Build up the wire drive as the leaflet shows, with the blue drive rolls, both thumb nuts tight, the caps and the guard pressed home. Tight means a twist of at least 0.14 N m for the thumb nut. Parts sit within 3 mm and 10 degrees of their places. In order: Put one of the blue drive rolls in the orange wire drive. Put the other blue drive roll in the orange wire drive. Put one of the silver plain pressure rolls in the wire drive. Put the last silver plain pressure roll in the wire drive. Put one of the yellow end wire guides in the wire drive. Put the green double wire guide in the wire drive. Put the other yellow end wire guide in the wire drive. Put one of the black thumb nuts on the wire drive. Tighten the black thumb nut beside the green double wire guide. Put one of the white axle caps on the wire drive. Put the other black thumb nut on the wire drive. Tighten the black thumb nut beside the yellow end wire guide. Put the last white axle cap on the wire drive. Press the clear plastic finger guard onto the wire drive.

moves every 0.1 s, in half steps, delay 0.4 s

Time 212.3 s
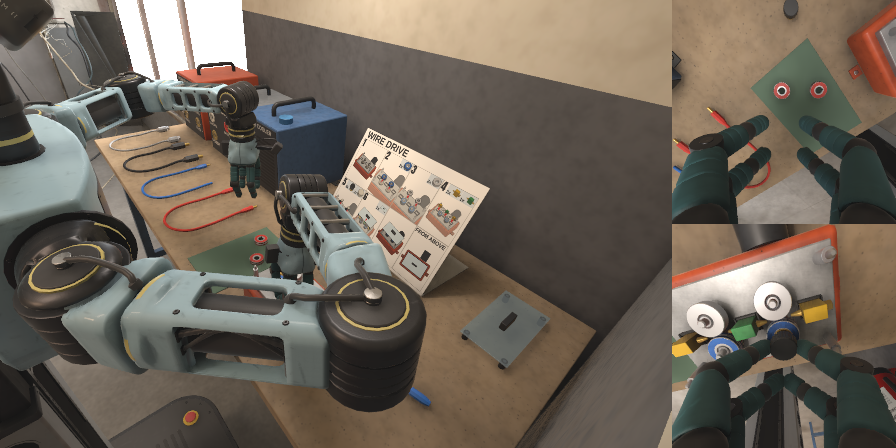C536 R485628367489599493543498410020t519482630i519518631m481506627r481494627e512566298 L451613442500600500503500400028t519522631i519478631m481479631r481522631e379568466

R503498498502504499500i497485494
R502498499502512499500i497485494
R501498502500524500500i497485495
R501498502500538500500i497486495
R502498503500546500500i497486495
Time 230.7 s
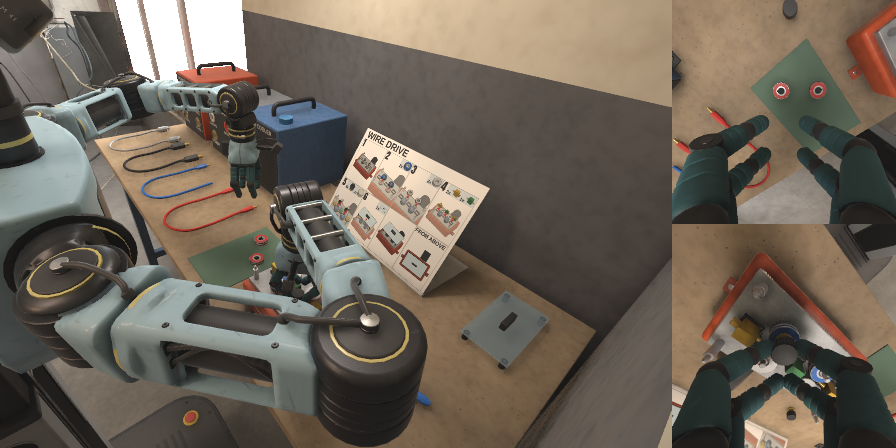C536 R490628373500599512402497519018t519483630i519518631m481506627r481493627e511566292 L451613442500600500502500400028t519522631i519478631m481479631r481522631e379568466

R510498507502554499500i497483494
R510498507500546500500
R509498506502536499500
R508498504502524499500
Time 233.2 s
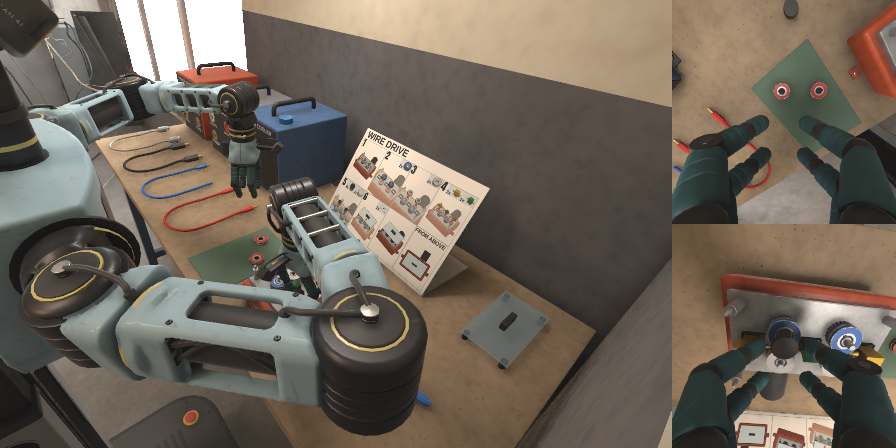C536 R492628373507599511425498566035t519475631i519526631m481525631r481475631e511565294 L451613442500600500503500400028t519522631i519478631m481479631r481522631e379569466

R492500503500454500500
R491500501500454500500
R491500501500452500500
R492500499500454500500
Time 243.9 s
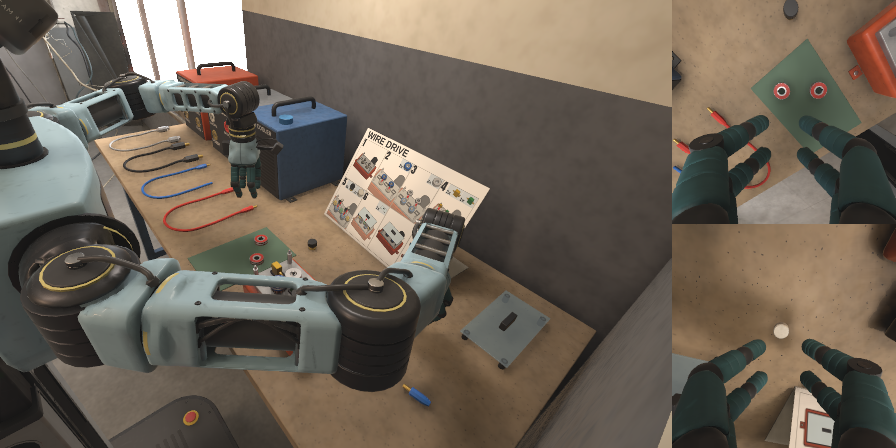C536 R554642376504600506415500553034t519475631i519525631m481525631r481475631e513572306 L451613442500600500503500400028t519522631i519478631m481479631r481522631e379568466

R498506501t500506499i500491498m500490498r500510498
R501516502t500502499i500496499m500496499r500504499
R504522502t500499501i500501501m500502501r500499501
R504528502t500498501
R503532500r500497501
R501532502
R501532502
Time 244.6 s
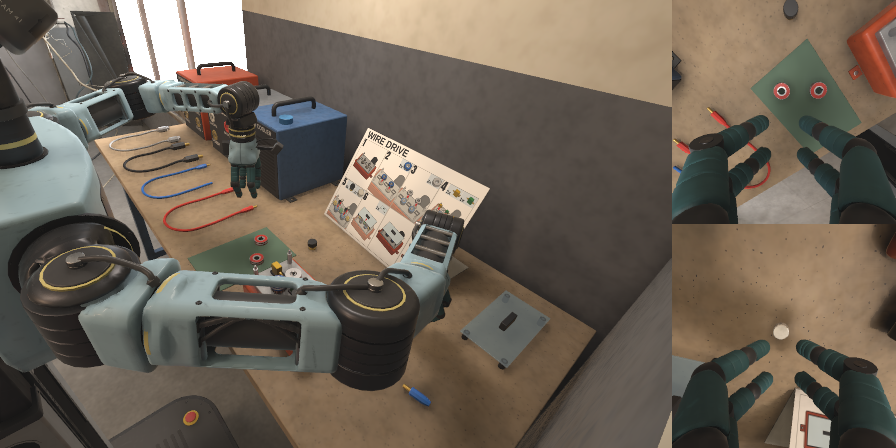C536 R554644376504600506415500553026t519478630i519520630m481520630r481480630e513573307 L451613442500600500503500400028t519522631i519478631m481479631r481522631e379568466

R498528501
R499524498
R497516500
R499512498
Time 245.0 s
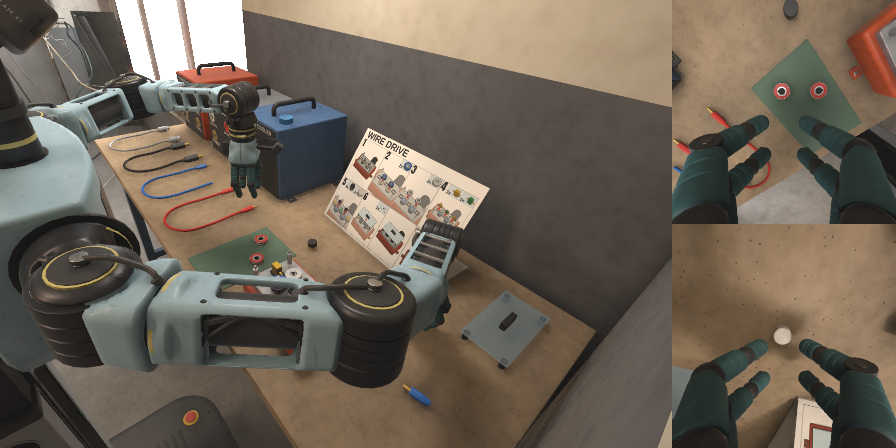C536 R555650377504600506415500553029t519477631i519522631m481523631r481477631e513575309 L451613442500600500503500400028t519522631i519478631m481479631r481522631e379568466

hold
hold
hold
R497498500
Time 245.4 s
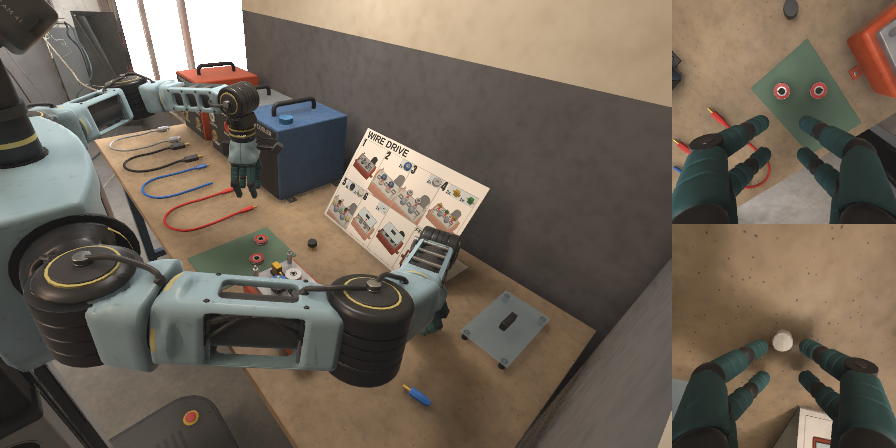C536 R555653377504600506415500553029t519477631i519523631m481523632r481477631e513577310 L451613442500600500503500400028t519522631i519478631m481479631r481522631e379568466

hold
hold
R499500498
R498502497
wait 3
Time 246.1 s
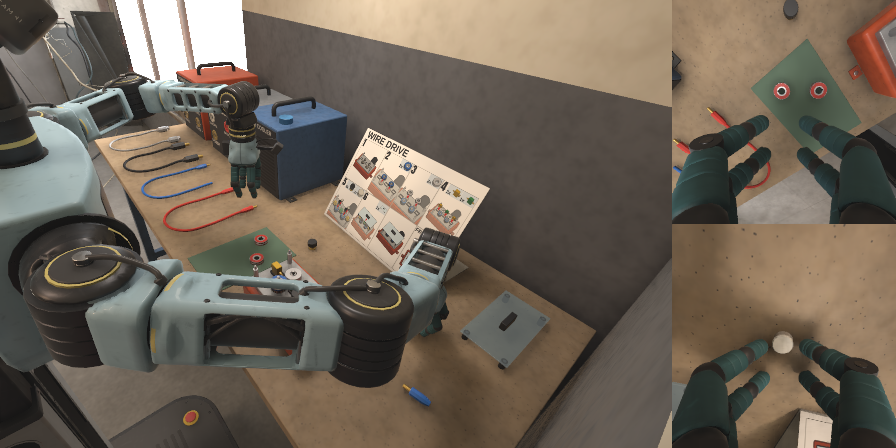C536 R555654377504600506415500553029t519477631i519523631m481523632r481477631e513577310 L451613442500600500503500400028t519522631i519478631m481479631r481522631e379568466

Rt500506500i500494500m500493500r500506500
R499498498t500504499i500497499m500497499r500503499
Rt500505499i500492498m500491498r500508498
Rt500505500i500495500m500494500r500505500
Rm500496500
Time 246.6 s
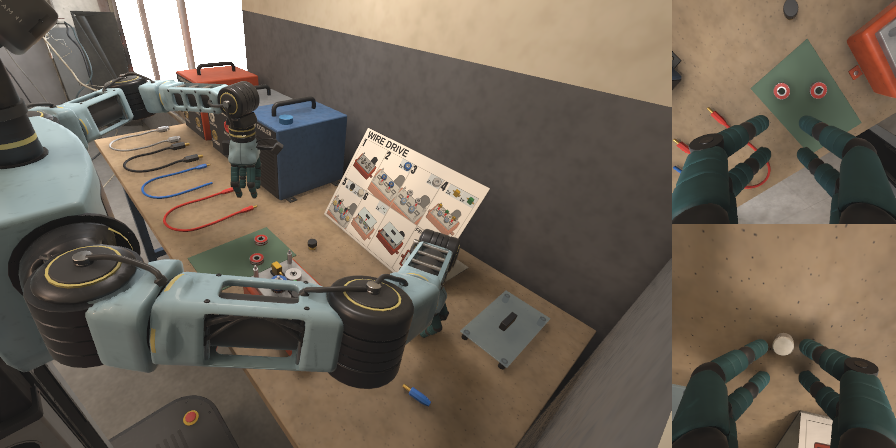C536 R555654376504600506415500553028t519478631i519522631m481522632r481478631e513577310 L451613442500600500503500400028t519522631i519478631m481479631r481522631e379568466

Rt500499501i500502501m500497501r500503501
Rt500498500m500496500r500504500
R497500500t500504499i500495499m500497499r500503499
Rt500508498i500489497m500493497r500507497
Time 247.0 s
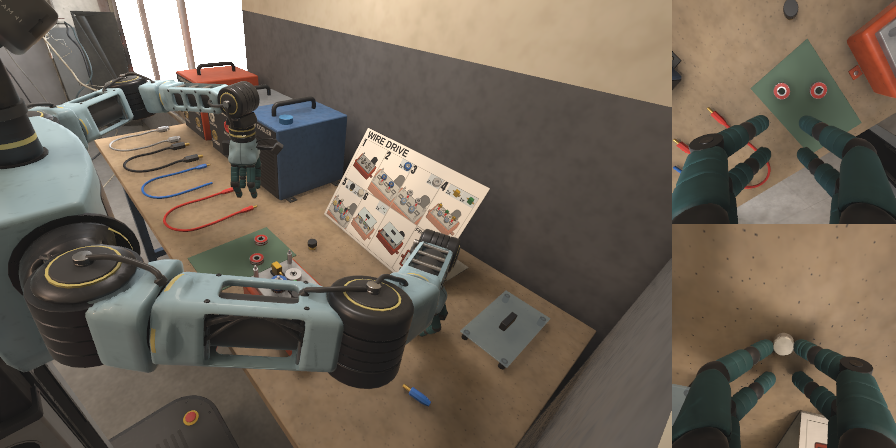C536 R555654376504600506415500553018t519483631i519517631m481515631r481484630e513577310 L451613442500600500503500400028t519522631i519478631m481479631r481522631e379568466

R497500500t500512496i500484494m500489495r500511495
R497500500i500484494m500489495r500511495
Rt500511496i500483493m500492496
hold
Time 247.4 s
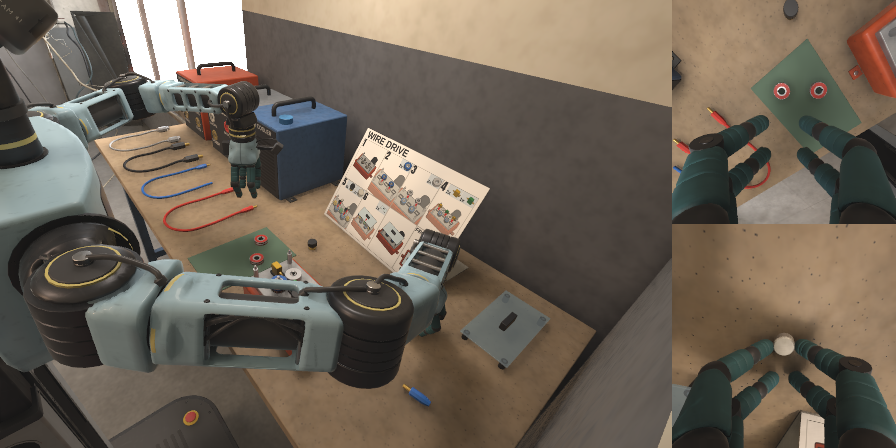C536 R555654376504600506415500553018t519483631i519517631m481512631r481487631e513577310 L451613442500600500503500400028t519522631i519478631m481479631r481522631e379568466

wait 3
R497498500
R497494500
R498490501
R498484501
R497480500
R498480497t500503500i500495499m500498500r500502500
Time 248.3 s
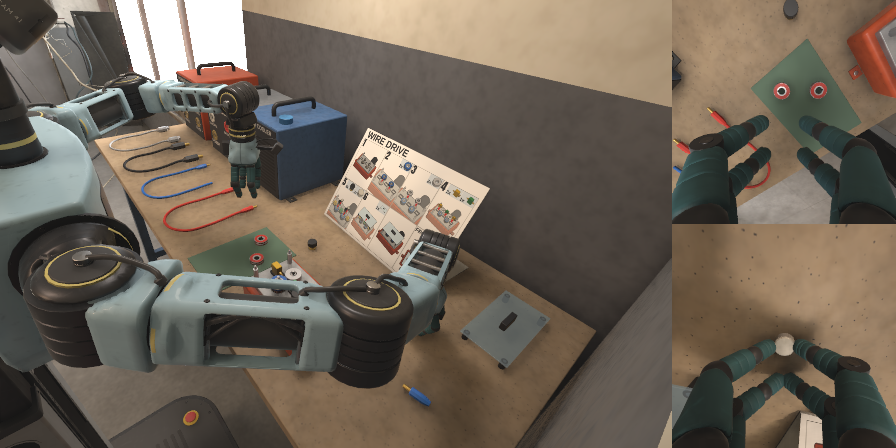C536 R555654376504600506415500553015t519485631i519516631m481506628r481493628e513577310 L451613442500600500503500400028t519522631i519478631m481479631r481522631e379568466

R499476498t500504499i500494498m500497499r500504499
R499474498i500493497m500495498r500505498
Rt500505497i500492496m500493497r500506497
Rt500506497i500491496r500507497
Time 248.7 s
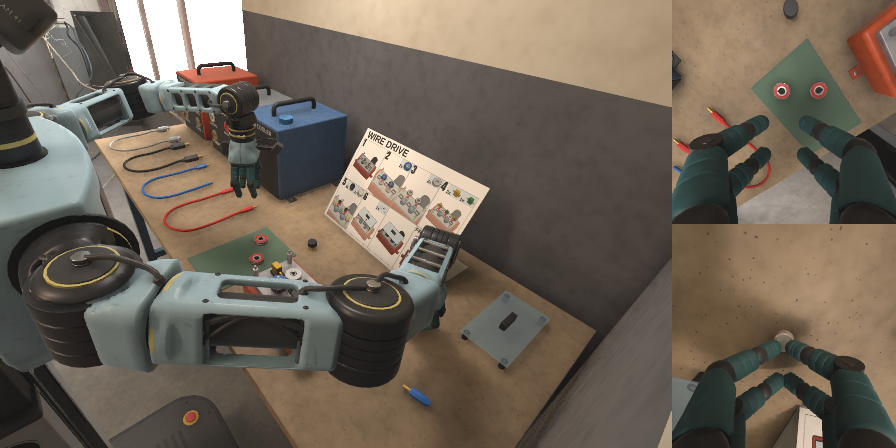C536 R555651376504600506415500553003t519490630i519509629m481506628r481493628e513576309 L451613442500600500503500400028t519522631i519478631m481479631r481522631e379568466

Rm500493497
hold
hold
hold
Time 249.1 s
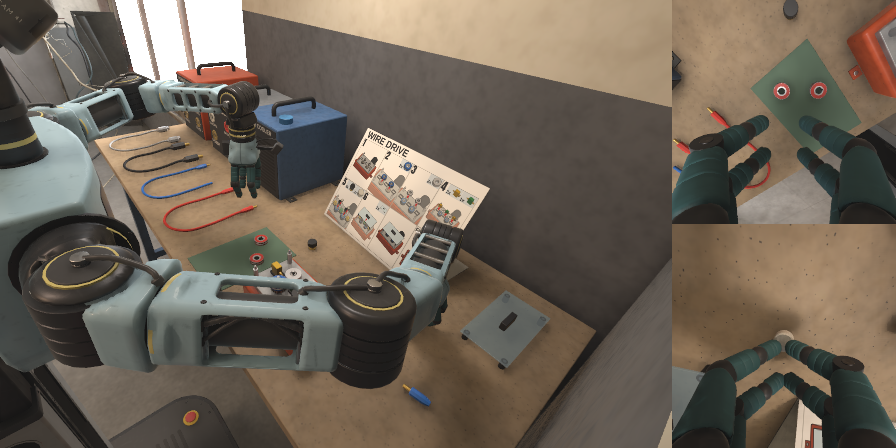C536 R555648376504600506415500553003t519490629i519509629m481506628r481494628e513575309 L451613442500600500503500400028t519522631i519478631m481479631r481522631e379568466

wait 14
R496486498
R494474499
R493454497
R490438497e501470492
R490424497
R489420495
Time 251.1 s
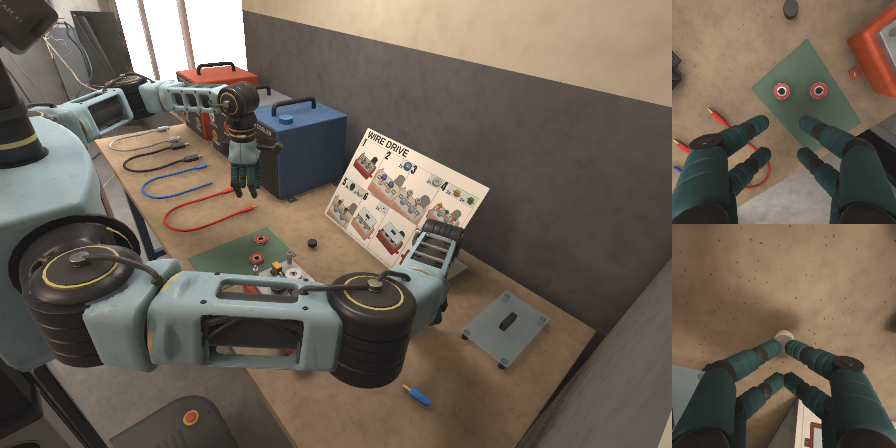C536 R555647376504600506415500553003t519490629i519509629m481506628r481494628e513574308 L451613442500600500503500400028t519522631i519478631m481479631r481522631e379568466

R482424496
R472430498498502501500
R457440502498506501500
R442450505500506500500
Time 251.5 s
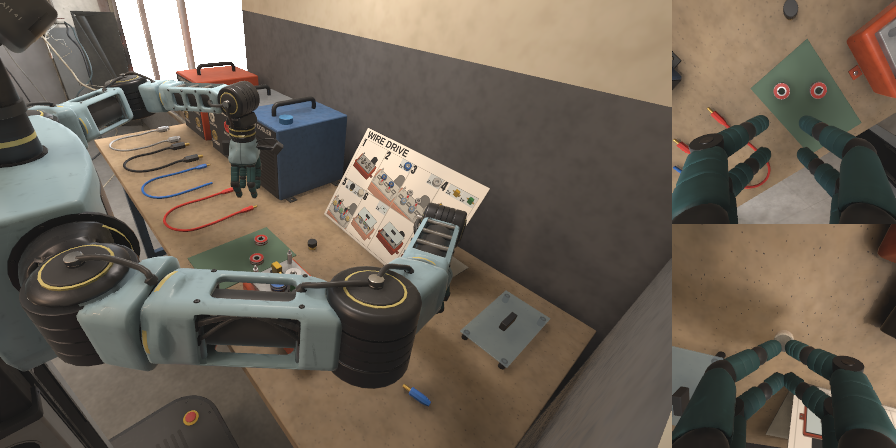C536 R554636376504600507415500553003t519490629i519509629m481506628r481494628e513569306 L451613442500600500503500400028t519522631i519478631m481479631r481522631e379568466

R432460505500508500500
R425464502500508500500
R422468505498508501500
R423468506500508503500
